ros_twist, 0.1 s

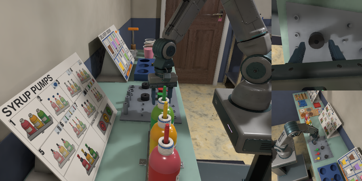R 435 56 856, 0 0 -100, 98 22 0, 55. Camera 471 777 1265, 9 -89 -45, -100 -10 0

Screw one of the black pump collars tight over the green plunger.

twist: {linear: {x: 0.000, y: -0.004, z: -0.038}, angular: {x: 0.00, y: 0.00, z: 0.00}}
gripper: {position: 0.055}
